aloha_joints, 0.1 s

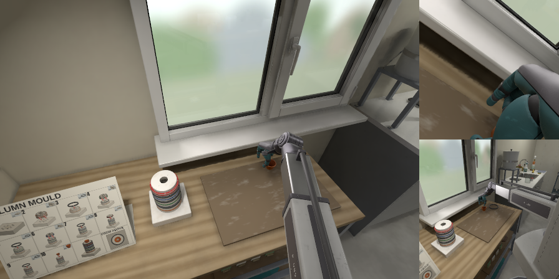R joints -14 86 151 21 -57 -30, 724 242 154, -7 4 -100, 78 63 -3, 25, tips 15 17 122, 15 78 123, 6 36 86, -9 32 78, -19 32 70. Torso joints 717. Base. Camera 30 205 883, 68 30 -68, 40 -92 0
[-0.242, 1.506, 0.151, 0.365, -0.988, -0.530, 0.27, 0.015, 0.017, 0.122, 0.015, 0.078, 0.123, 0.006, 0.036, 0.086, -0.009, 0.032, 0.078, -0.019, 0.032, 0.070, 0.717, 0.000, 0.000, 0.000]

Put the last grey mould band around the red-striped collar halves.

[-0.196, 1.484, 0.166, 0.314, -0.938, -0.496, 0.27, 0.015, 0.017, 0.122, 0.015, 0.078, 0.123, 0.006, 0.036, 0.086, -0.009, 0.032, 0.078, -0.018, 0.032, 0.070, 0.717, 0.000, 0.000, 0.000]
